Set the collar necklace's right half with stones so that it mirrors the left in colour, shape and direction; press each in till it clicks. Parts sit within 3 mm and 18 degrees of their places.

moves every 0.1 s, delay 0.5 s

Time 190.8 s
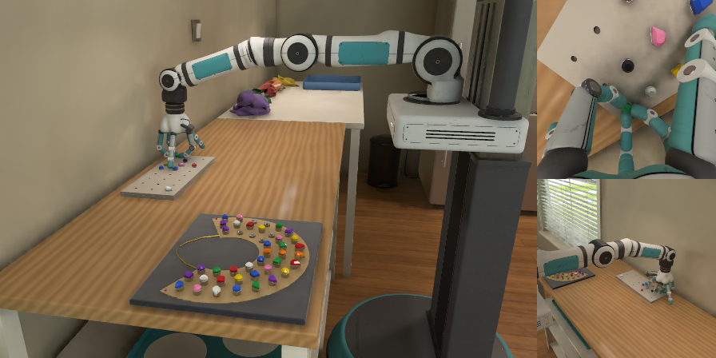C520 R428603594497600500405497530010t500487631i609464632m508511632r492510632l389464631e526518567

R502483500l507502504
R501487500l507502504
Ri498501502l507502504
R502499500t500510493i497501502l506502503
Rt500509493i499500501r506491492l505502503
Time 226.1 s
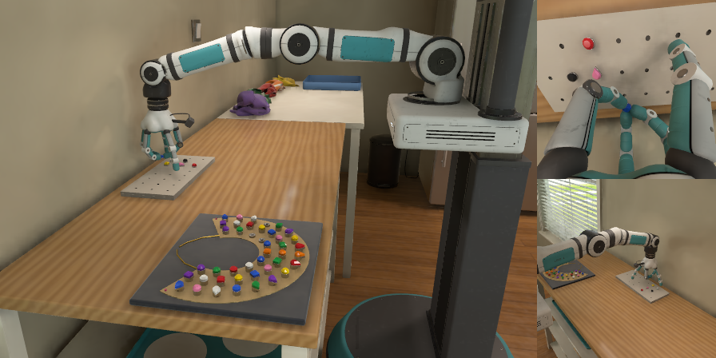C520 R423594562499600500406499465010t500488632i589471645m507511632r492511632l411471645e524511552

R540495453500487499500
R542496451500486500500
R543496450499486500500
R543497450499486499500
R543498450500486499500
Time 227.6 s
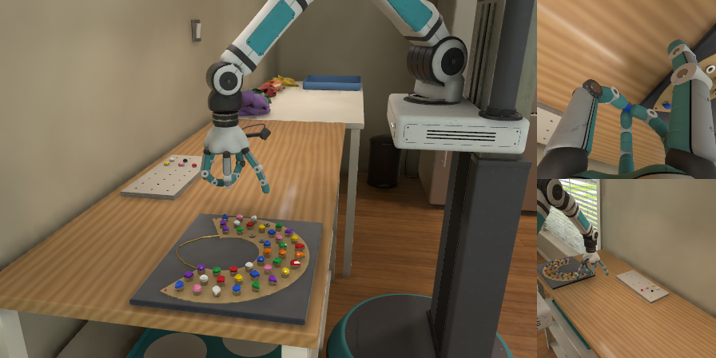C520 R480590493499600500451500413010t500488632i589471645m508511632r492511632l411471645e552460521

R509505491499495500500
R505503496499497500500
R503501498
hold
hold
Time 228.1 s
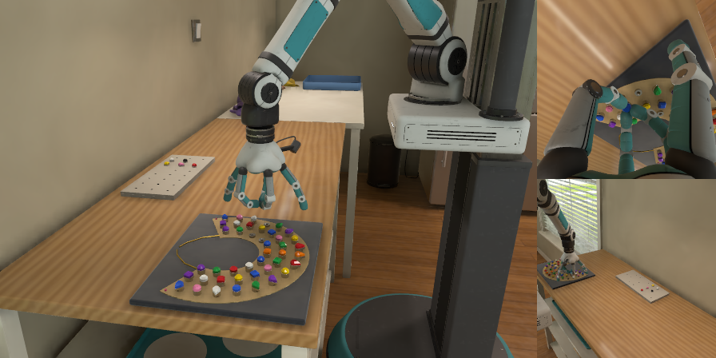C520 R499593470500600501475501403010t500488632i589471645m508511632r492511632l411471645e560458510

hold
hold
R501499501
hold
hold
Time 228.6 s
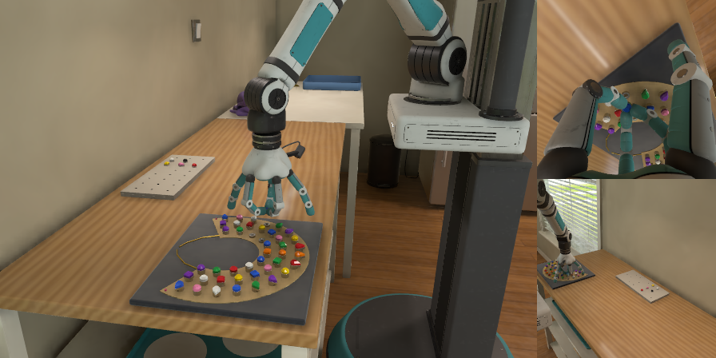C520 R501595467500600500480500402010t500488632i589471645m508511632r492511632l411471645e560459508

hold
hold
R500499501
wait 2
Rm494493494r506495495
hold
R501499501t500507494m495494495r505496496
R501505501t500506496m496496496r504497497
R501511501t500504497m497497497r503498498
R501511500t500503497r502499498
R501508500t500502498m497498498r502499499
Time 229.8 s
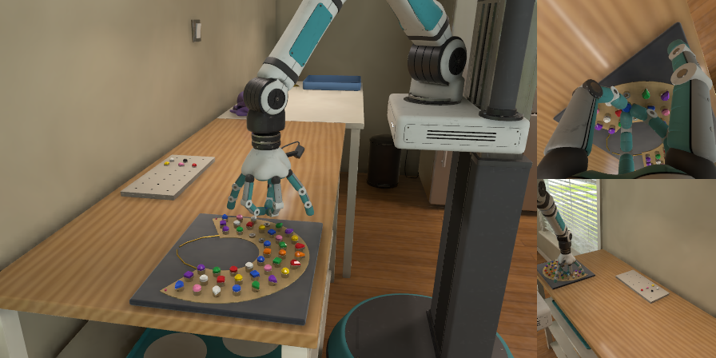C520 R501595467500600500480500402010t500488632i589471645m508511632r492511632l411471645e560459508

R502505501i501499499m498498498l499500499
R501504501t500502499i503499498l497499498
R501504501i505498498m498499499r501499499l495498498
R501504501t500501499i506498497l494498497
R501505501i505498497l494498497
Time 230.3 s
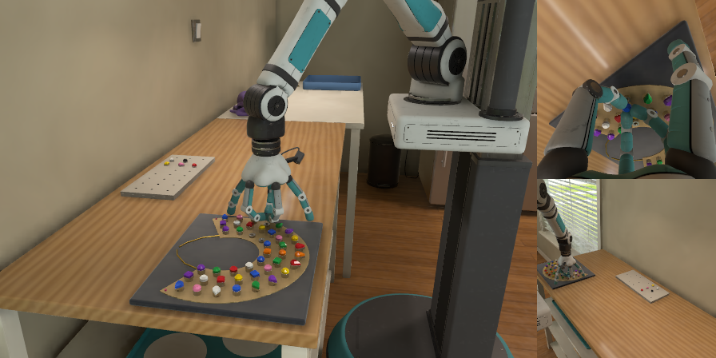C520 R501599467501600500480500402010t500488632i589471645m508511632r492511632l411471645e558462506

R501506501i505499497l493498496
Ri505499497r501500499l492498496
Ri506499497
R501502502r501500500l493498496
R502498502i505499497l496499497
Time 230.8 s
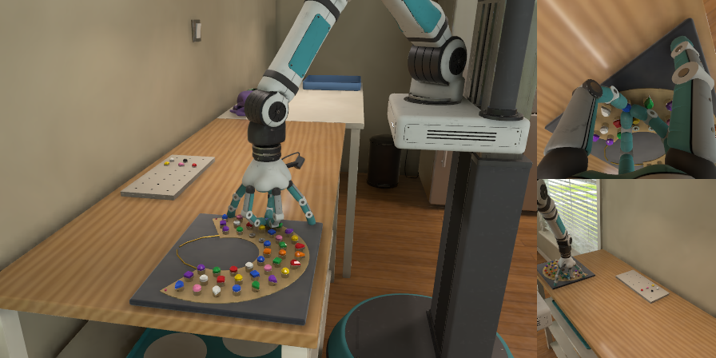C520 R501601467500600500479500402011t500487632i593469643m508511633r492511632l409470644e557463506

R502494501
R501491501
R501489501i501499499
R501490501m500499499r500499499
R501493501l499500500
